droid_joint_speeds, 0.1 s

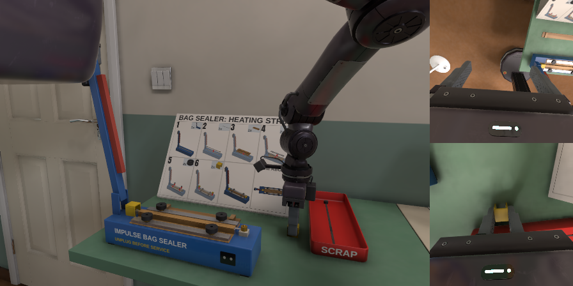R joints 71 46 -105 72 -58 -4 28, 504 -320 21, 0 0 -100, 100 -2 0, 24. L joints 139 44 -132 97 -82 32 132, 494 288 402, 0 0 -100, 0 -100 0, 110. Torso joints 832. Base. Camera -130 -349 341, 92 33 -18, 34 -94 0

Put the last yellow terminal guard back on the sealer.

[0.00, 0.01, 0.00, 0.02, 0.00, 0.00, 0.01, 0.84, 0.01, 0.01, 0.00, 0.01, 0.00, 0.00, 0.00, 0.00, 0.000, 0.000, 0.000, 0.00]
